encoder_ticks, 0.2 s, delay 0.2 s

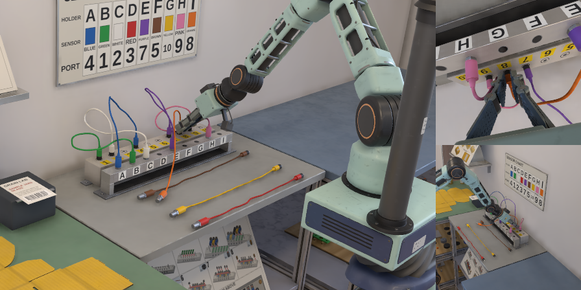R joints 31 48 23 106 1 -15 -23, 695 -97 87, 71 2 -70, -1 100 3, 12. Torso joints 352. Base. Camera -614 1305 855, 59 -70 -39, -74 -67 9
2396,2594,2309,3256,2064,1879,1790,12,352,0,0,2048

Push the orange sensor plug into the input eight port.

2396,2593,2309,3256,2065,1880,1790,25,352,0,0,2048
